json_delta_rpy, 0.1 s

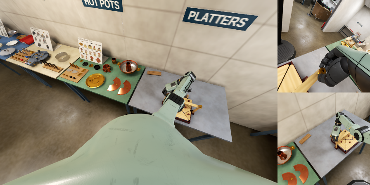R 573 -294 1018, 0 0 -100, -4 100 0, 18, tips 20 36 149, 31 73 149, 8 73 149, -14 51 67. Base. Camera 100 -1 1807, 53 -1 -84, -1 -100 0

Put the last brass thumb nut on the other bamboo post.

{"arm": {"position": {"x": 0.0, "y": 0.0, "z": -1.9}, "grip": 0.03}}
